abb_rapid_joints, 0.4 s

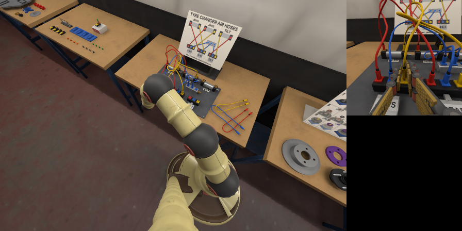R joints -51 47 19 91 73 -70 157, 663 377 89, 94 -28 -22, -28 -96 2, 12. Torso joints 246. Base. Camera 36 209 855, 41 7 -91, 18 -98 0
MoveAbsJ [-50.6,47.4,19.2,91.1,73.3,-69.7,157.0], vmax, fine, tool0;
g_MoveTo 11.6;
Set_torso [246.4];
Set_base [0.0,0.0,0.0];

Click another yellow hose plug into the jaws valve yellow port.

MoveAbsJ [-50.7,47.7,19.2,90.8,73.4,-69.5,156.9], vmax, fine, tool0;
g_MoveTo 0.0;
Set_base [0.1,-0.1,0.0];
